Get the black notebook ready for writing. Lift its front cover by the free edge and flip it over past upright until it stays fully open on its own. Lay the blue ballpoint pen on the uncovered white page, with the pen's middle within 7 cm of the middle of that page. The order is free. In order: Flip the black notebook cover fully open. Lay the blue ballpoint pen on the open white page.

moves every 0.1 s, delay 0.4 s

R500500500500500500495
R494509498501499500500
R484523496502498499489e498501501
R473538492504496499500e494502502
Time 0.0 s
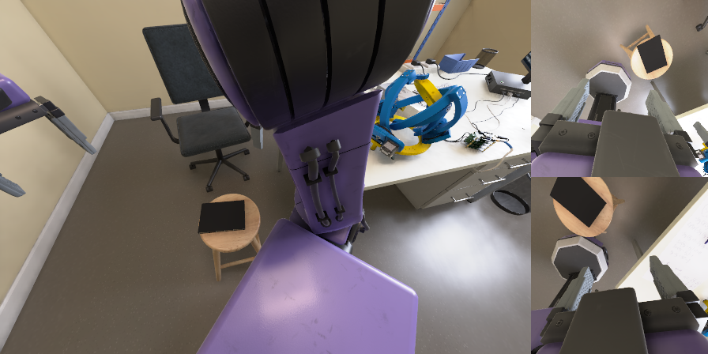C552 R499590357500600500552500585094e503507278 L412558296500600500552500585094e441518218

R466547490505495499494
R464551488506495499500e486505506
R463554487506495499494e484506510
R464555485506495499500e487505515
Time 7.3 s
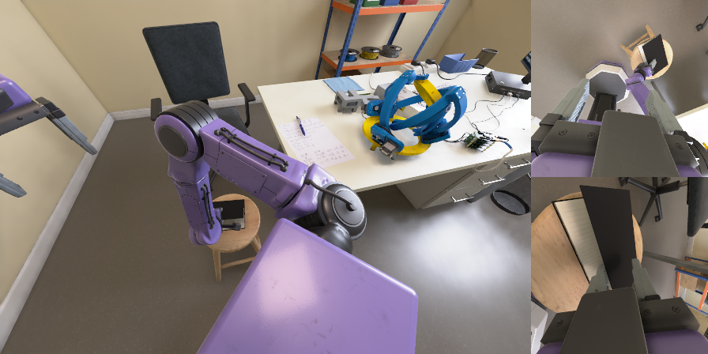C552 R449677334494577563492437577040e464553315 L412558296500600500552500585094e441518218

R498472530488500499500
R497470537485500498494
R495470545483500498500e554470541
R494473550481500498500e558480543
R494481553481500499500e558496545
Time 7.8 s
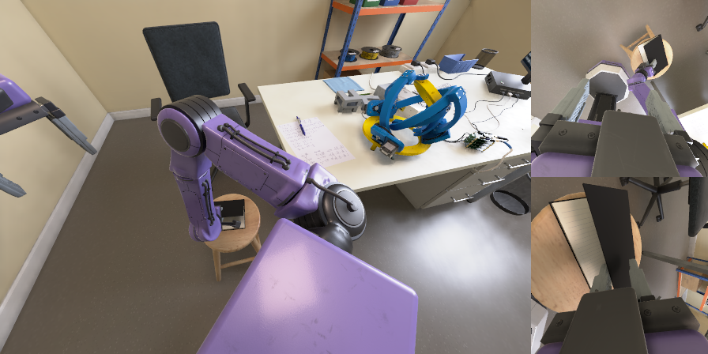C552 R449673337494581559492441580032e470546320 L412558296500600501552500585094e441518219

R495490553480500499500e555513546
R496501551480499498500e548531545
R496511548480499498508e540544541
R495522547481499498500e526555534
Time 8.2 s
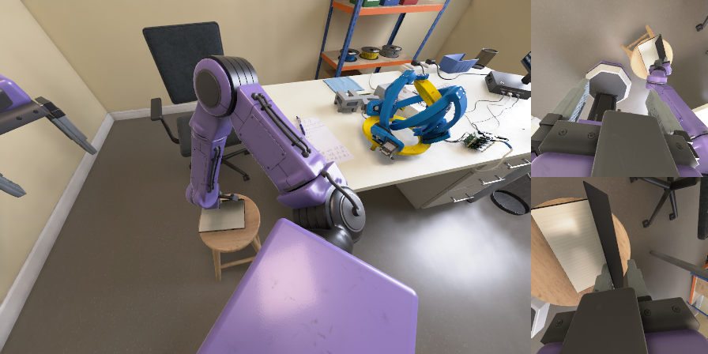C552 R447663352497591542491458590026e489538335 L412558296500600501552500585094e441518218

R495529547482500498516
R496533544485500499500
R497536538489500500510
R497538528494499500500
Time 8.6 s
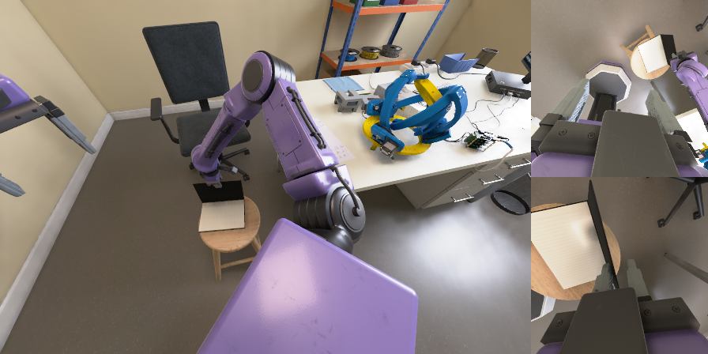C552 R445663370499598519490481598035e503551349 L412558296500600501552500585094e440518218

R497539520498499500504
R497536513
R497530509
R497519510
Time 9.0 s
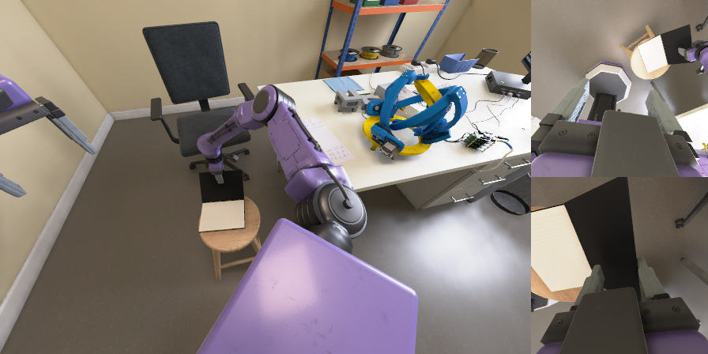C552 R444675384501600501491499600056e502570353 L412558296500600500552500585094e441518218

R497509511
R497502509
hold
hold
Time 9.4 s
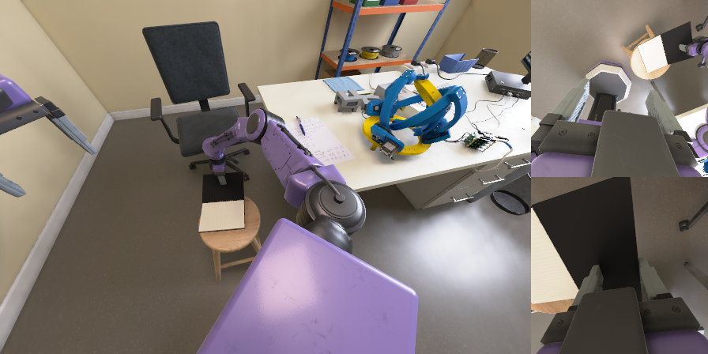C552 R444686390501600500490500599060e498580351 L412558296500600500552500585094e441518218

hold
R503486500500501500500
R508471502500503500503
R518456505500509500500
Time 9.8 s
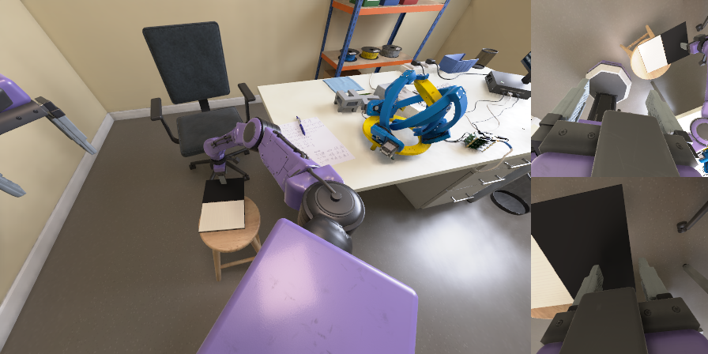C552 R443688393501600500490500599060e496584350 L412558296500600500552500585094e441518218

R528450506500515500495e537456513
R534447506500520500500e544456511
R536445506500523500494
R538444507500523500500
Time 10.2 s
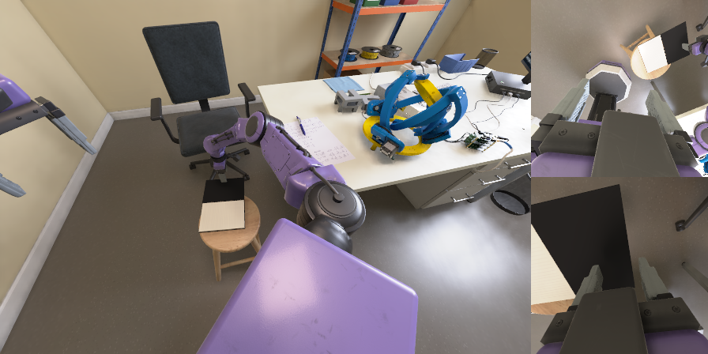C552 R445680393501600501493500600063e500576352 L412558296500600500552500585094e441518218

R539443508499524499500
R540444508499524499500
R539445509499524499496e545476494
R541446510499523499500
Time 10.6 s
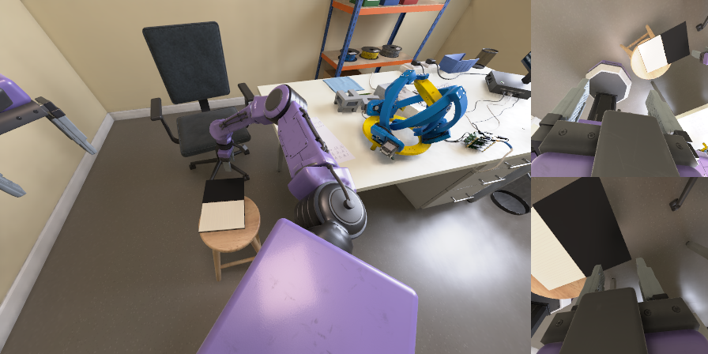C552 R455664396500600501515499599053e511565355 L412558296500600500552500585094e440518218

R543448510499523499497
R546450510499524499500
R547453511499524499500
R549456512499523499500
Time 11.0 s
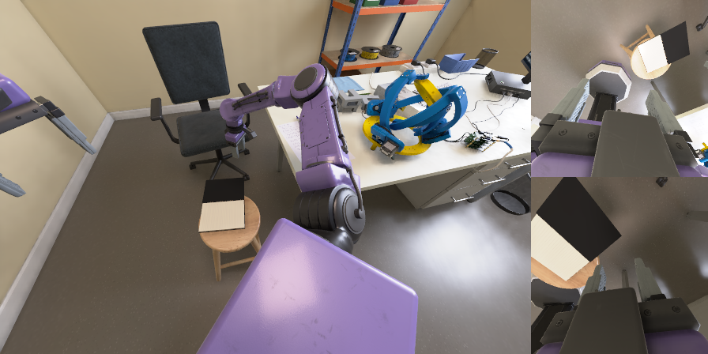C552 R470643399500600501545499590049e532552354 L412558296500600500552500585094e441518218

R551461511499522498496e514465478
R555465511499523498500e493446471
R559468513500524498500e478439467
R563470515500524499500e477451471
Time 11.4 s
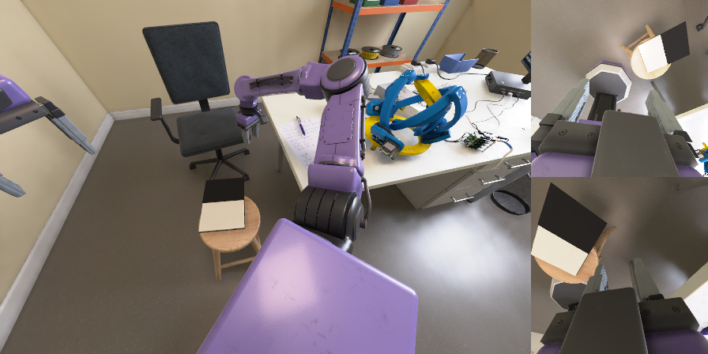C552 R486626403499600500567500574046e546547349 L412558296500600500552500585094e440518218

R565473516500524499496e483468478
R566480516500523500500e488480486
R564486515500523499500e488489492
R558491513500521499500e487495498
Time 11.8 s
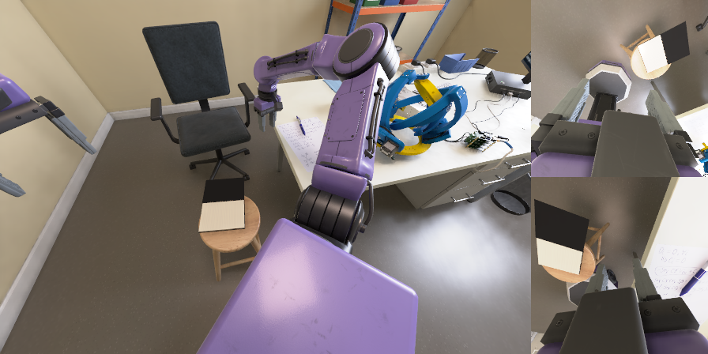C552 R505615408500600500585500553042e543530340 L412558296500600500552500585094e441518219

R550494511500518499500e486499502
R538496510500514500500e487501504
R528498507500510500503e489502505
R516498505500506499500e492502503
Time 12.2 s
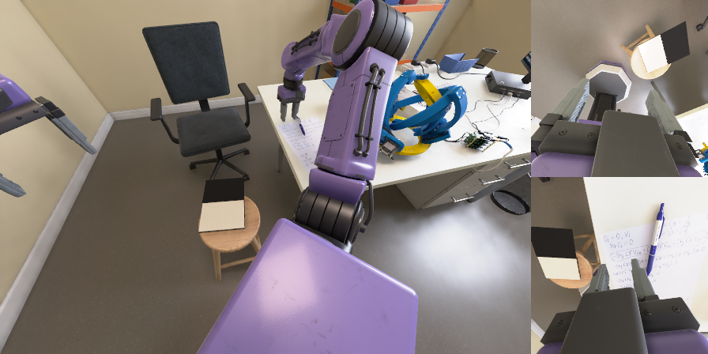C552 R527610413500600499596500528038e539524336 L412558296500600500552500585094e440518218

R508499502500503499494e496501501
hold
hold
hold
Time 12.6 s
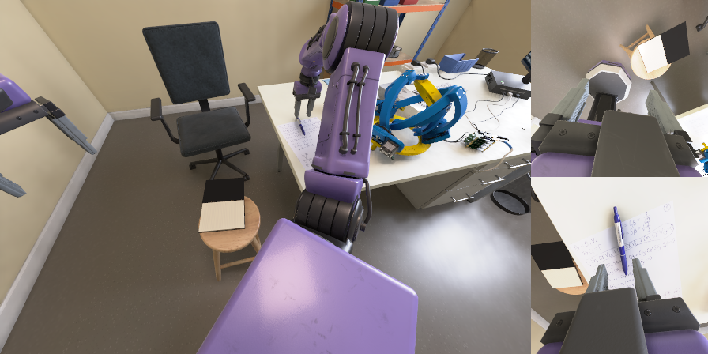C552 R538609416500600499599500514041e535525337 L412558296500600500552500585094e440518218

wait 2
R499512500e492503504
R499525500e484507508
R500535500e481511511
R500534501e487512511
R500527501e494510508
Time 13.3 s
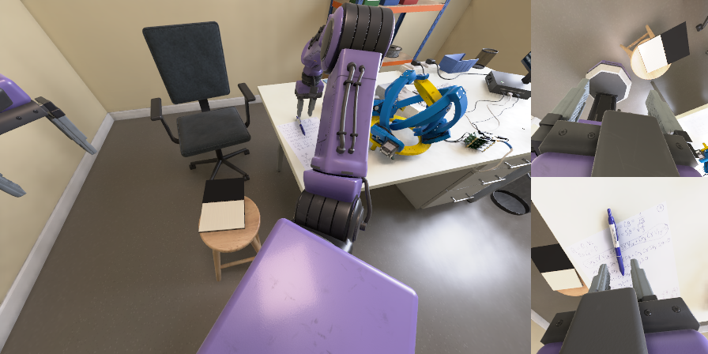C552 R539609416501600499599500513036e534525337 L412558296500600500552500585094e441518218

R499520500501499500500
R499511500
R499506500500499500464
R499502500500500500500
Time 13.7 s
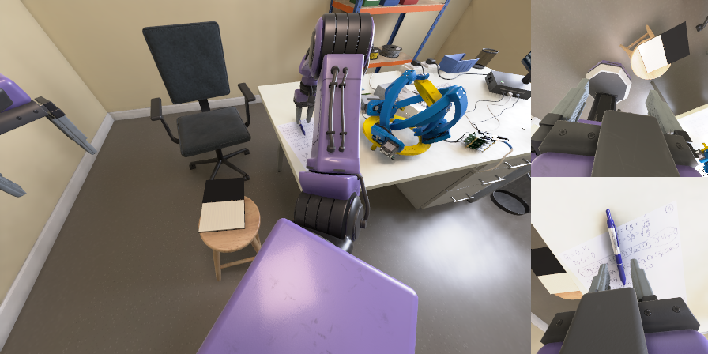C552 R539619416501600499599499513036e529529341 L412558296500600500552500585094e441518218

hold
hold
R500501500
R500501500
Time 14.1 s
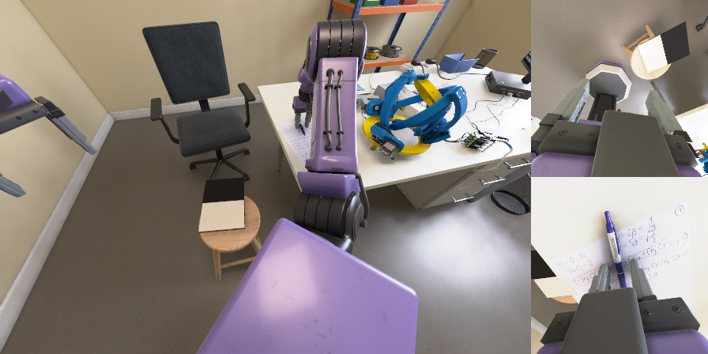C552 R538623416501600500599499514022e529530342 L412558296500600500552500585094e441518218

R500500500
R500495500
R500487500
R500474500
R499466500
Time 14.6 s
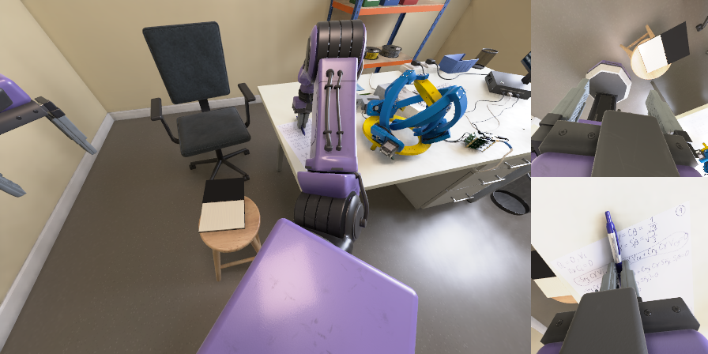C552 R538623417501600500599499514010e529530342 L412558296500600500552500585094e441518219

R500472500
R499484500
R500496500
hold
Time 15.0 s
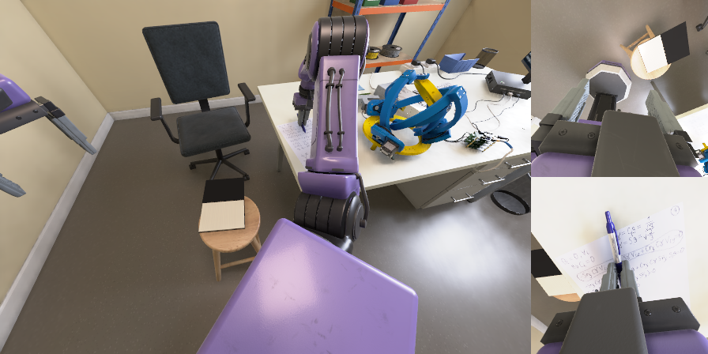C552 R538619416501600500599499514010e529529341 L412558296500600500552500585094e441518218

hold
R487498491
R473496481
R457496472
